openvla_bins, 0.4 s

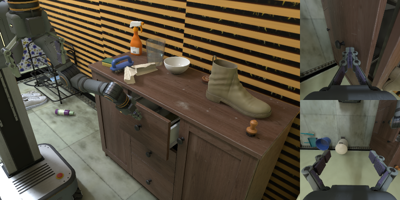R -286 -81 615, -1 85 53, 71 -37 60, 106. L -57 79 1124, 40 49 77, 58 -79 19, 0. Camera 813, 0 -85 -53

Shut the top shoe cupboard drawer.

128 128 128 128 128 128 255 149 119 146 136 132 122 0
